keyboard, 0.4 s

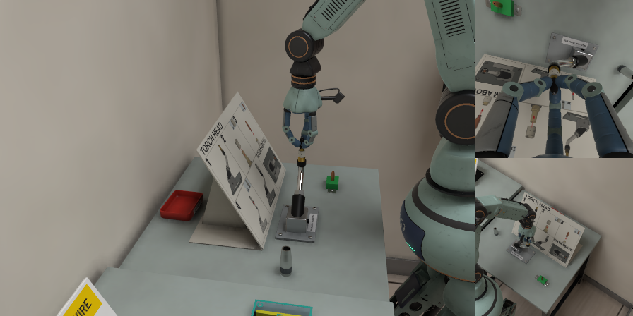R 146 507 1107, -1 100 0, -48 0 -88, 6, tips 0 -11 146, 11 5 147, -8 7 146. Base. Camera 722, -2 44 90, 100 4 0

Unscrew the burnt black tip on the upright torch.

> a1 q49 x6 index -1 1 0 middle -1 -1 0
